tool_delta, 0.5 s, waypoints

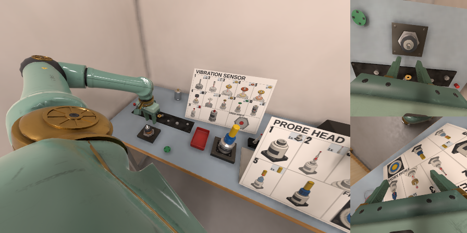R 516 296 80, 0 100 0, -71 0 71, 110. L -134 470 443, 0 100 -1, -85 0 52, 40. Base. Head 48 45. Camera 546, 0 71 71, 100 0 0

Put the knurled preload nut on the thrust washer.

R500500500 L411519536500499527500 B500500500
